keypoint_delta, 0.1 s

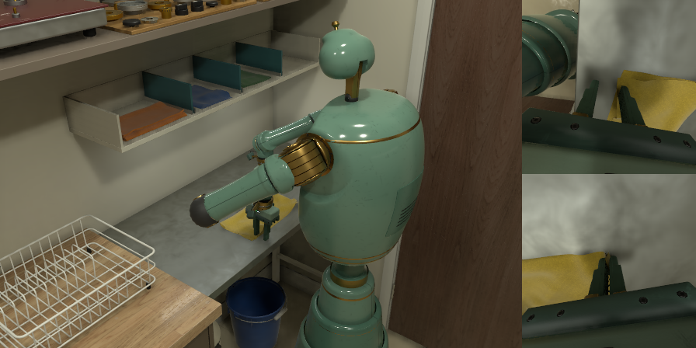R 18 1038 1762, 6 100 -7, 52 3 85, 4. L -8 1039 1479, -4 100 4, -77 -6 64, 32. Base. Camera 1919, 0 48 88, 100 1 0

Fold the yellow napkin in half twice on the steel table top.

R500500500502500503497499496 L505492496496501503503501497 B500500500
